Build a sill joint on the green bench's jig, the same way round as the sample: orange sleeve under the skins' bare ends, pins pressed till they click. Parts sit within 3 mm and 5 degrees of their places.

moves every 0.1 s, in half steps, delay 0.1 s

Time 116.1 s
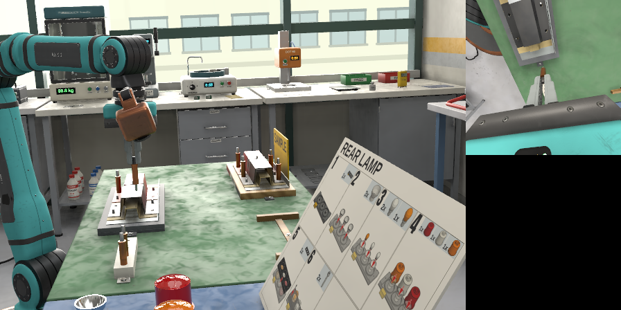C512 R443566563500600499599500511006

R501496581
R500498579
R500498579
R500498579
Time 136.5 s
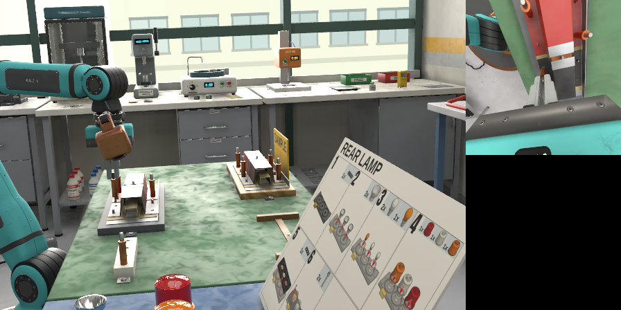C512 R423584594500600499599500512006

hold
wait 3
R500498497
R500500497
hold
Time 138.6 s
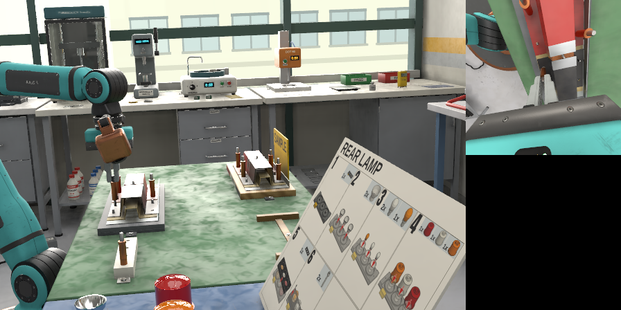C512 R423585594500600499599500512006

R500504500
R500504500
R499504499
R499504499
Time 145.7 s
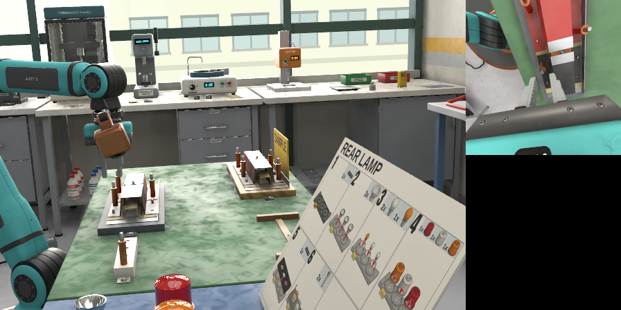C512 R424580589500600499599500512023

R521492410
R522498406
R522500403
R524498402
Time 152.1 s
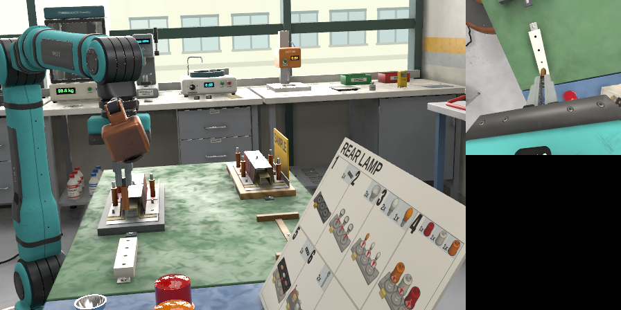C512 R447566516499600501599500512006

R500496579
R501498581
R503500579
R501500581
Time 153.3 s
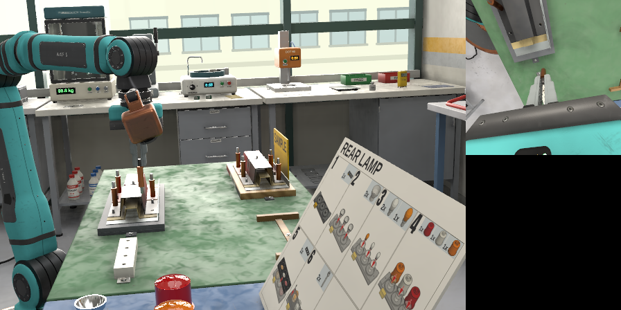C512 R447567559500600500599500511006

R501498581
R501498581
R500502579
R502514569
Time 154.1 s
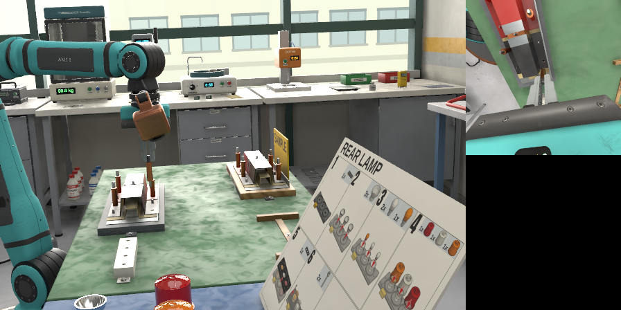C512 R448573582500600500599500511006

R499552501
R499536501
R496522498
R496510498
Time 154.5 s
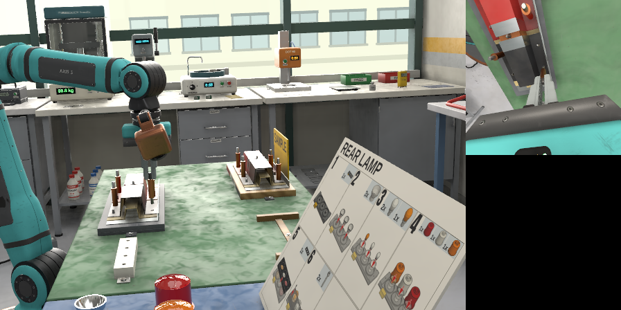C512 R448583582500600500599500511006

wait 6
R497498500
hold
hold
hold
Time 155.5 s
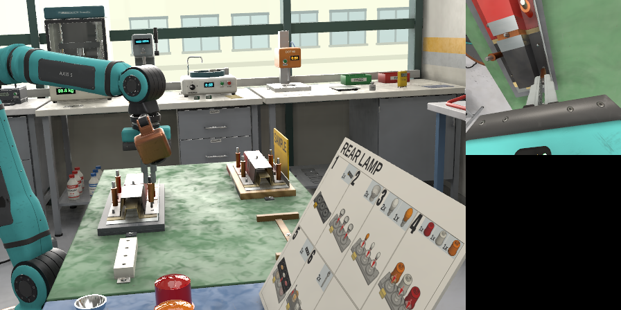C512 R448584582500600500599500511006

R497500500
R497502500
R499504501
R499504501
R499504501
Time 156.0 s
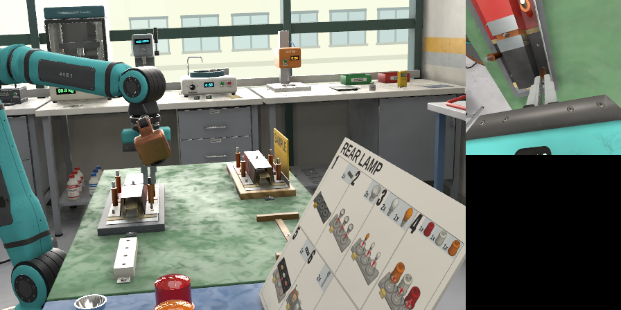C512 R448585582500600500599500511006

R497504500
hold
R497502500
R499502499
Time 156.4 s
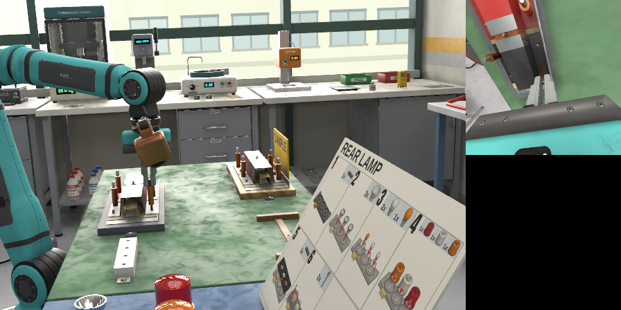C512 R448585582500600500599500511006

R499504499
R499504501
R497504503
R496504501
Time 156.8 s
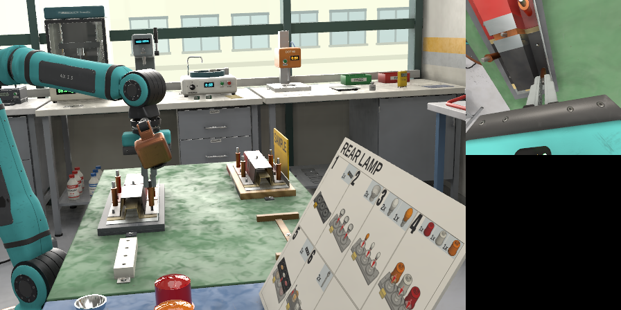C512 R448586581500600500599500511006

R496506501
R497506500
R499508501
hold
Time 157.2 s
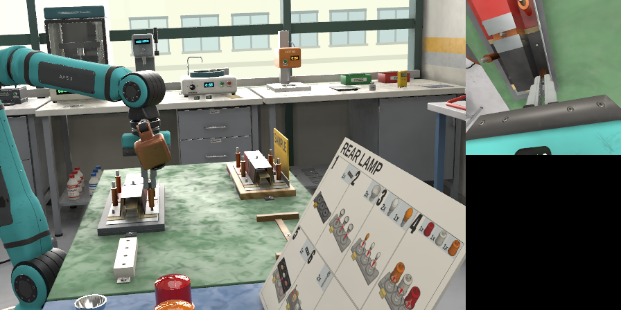C512 R448587581501600500599499511006

hold
R497502500
hold
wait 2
R497502503
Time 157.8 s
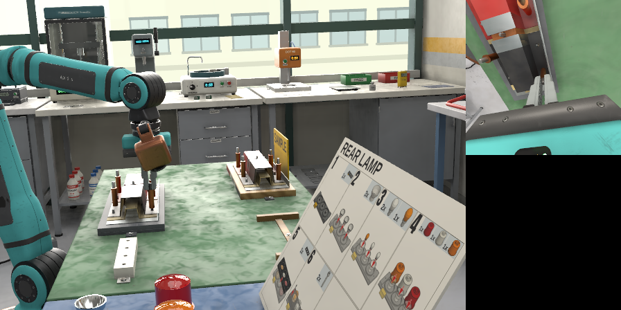C512 R448588581501600500599499511006

R497504503
R497506500
R497506500
R497506500
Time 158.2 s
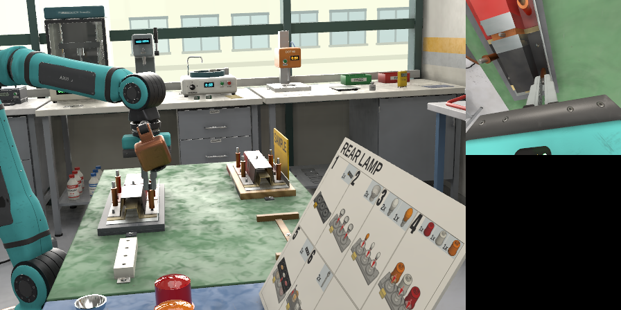C512 R448588581501600500599499511006

R496508501
hold
R497510503
hold
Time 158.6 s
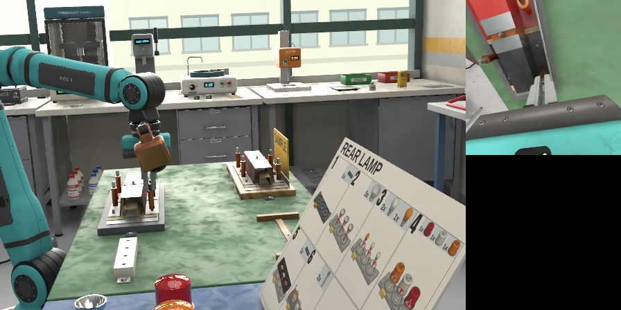C512 R448588582501600500599499511007

R499512501
R497512500
R497512500
hold
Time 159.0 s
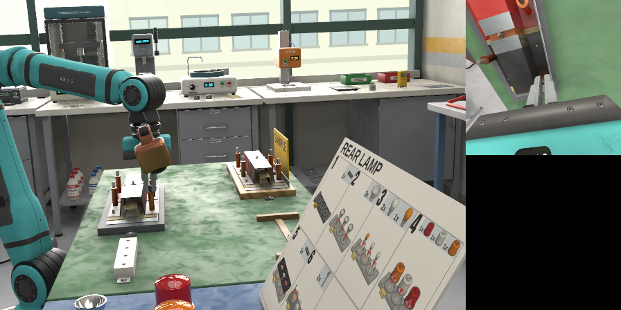C512 R448589582501600500599499511007

R497510500
R496512501
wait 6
R499508501
R499504501
R497500500
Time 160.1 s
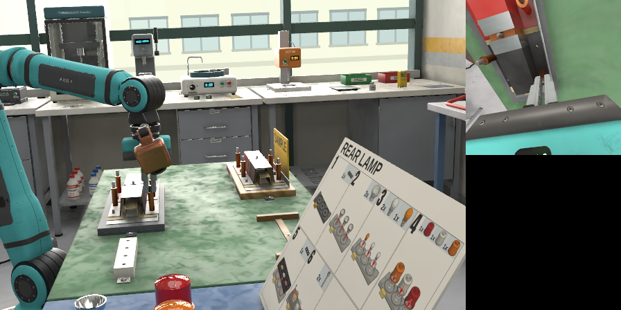C512 R448589582501600500599499511007

R497496500
hold
R496494501
hold
hold
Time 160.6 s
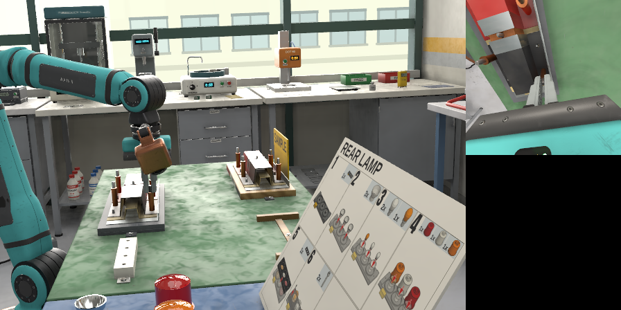C512 R448589582501600500599499511007

hold
hold
hold
R499498501500500500500
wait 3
R497498500500500500515
hold
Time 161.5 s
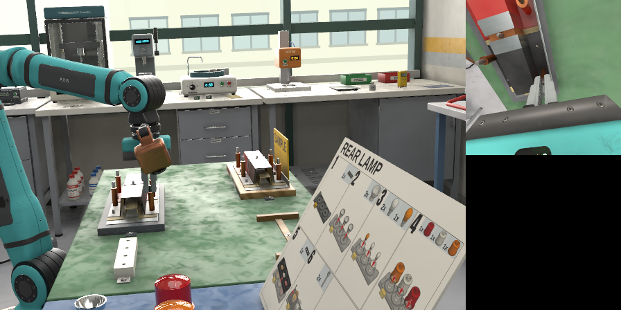C512 R448589582501600500599499511006

hold
hold
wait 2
R500490500
R501480499
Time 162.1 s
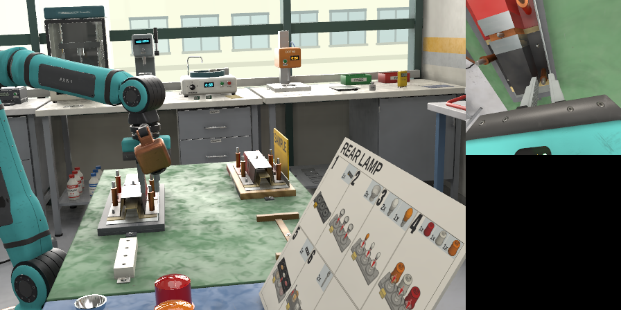C512 R448589582501600500599499511022

R501464499
R500450497500500500504
R499434496
R499422490500500500512
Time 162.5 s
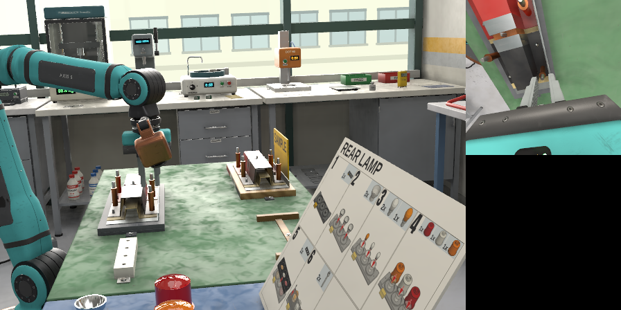C512 R448583581501600500599499511026

R497422473
R495428456501500501515
R493442436
R490454425500500500515
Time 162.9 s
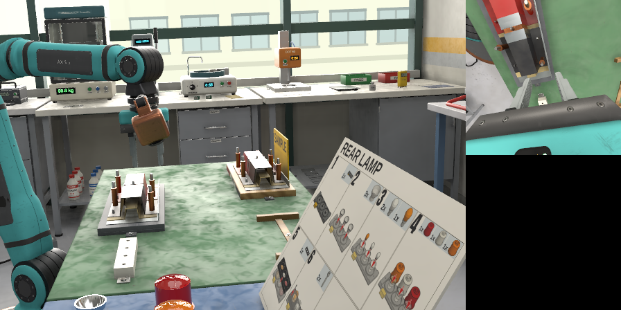C512 R448570576501600500599499511052

R492464418
R493466416499500501515
R496470414
R499472411499500501514
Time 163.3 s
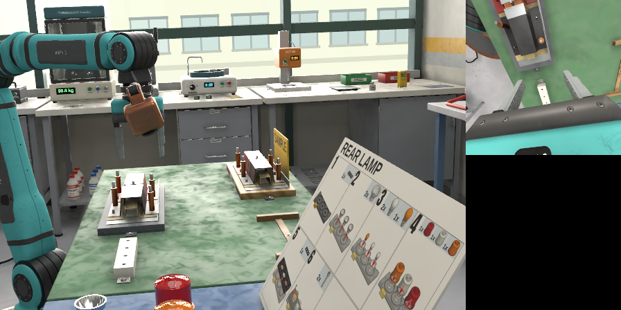C512 R447563561501600501599499511082

R496472411
R495472412499500499514
R495474415
R496476419
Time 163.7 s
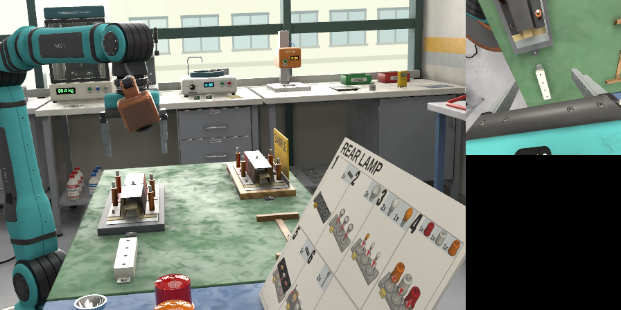C512 R447558545501600501599499511110

R497478426
R497480438499500501500
R496484455
R495488472
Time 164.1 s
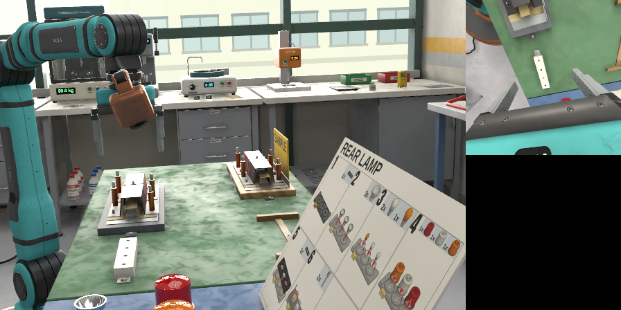C512 R447555532501600500599499511110

hold
hold
R499498501
hold
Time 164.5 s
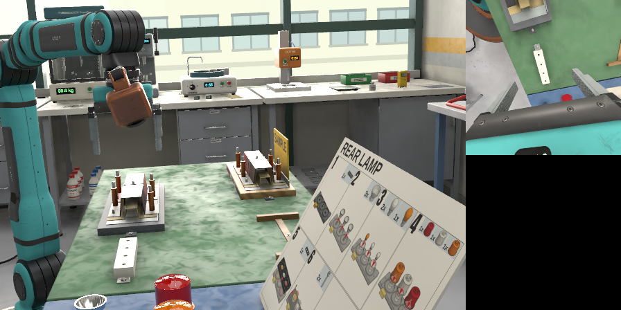C512 R446554530501600500599499511110

hold
hold
hold
hold
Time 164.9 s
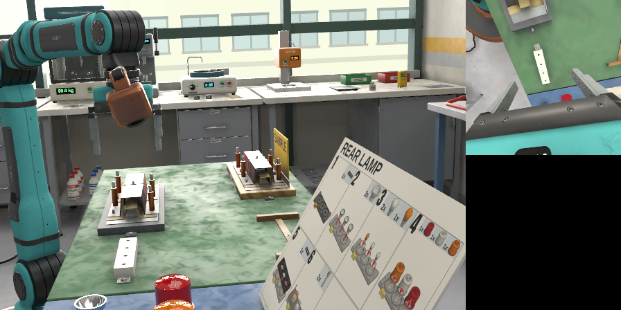C512 R447554530501600500599499511110

hold
hold
hold
hold
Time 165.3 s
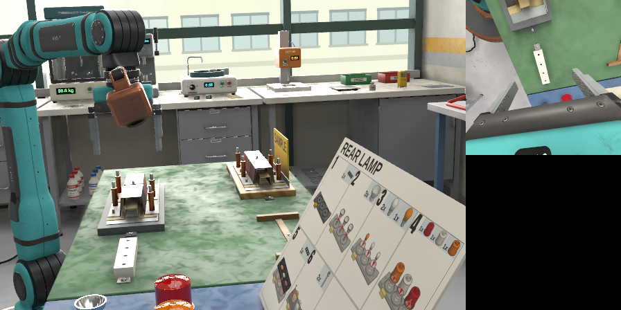C512 R447554530501600500599499511110

done
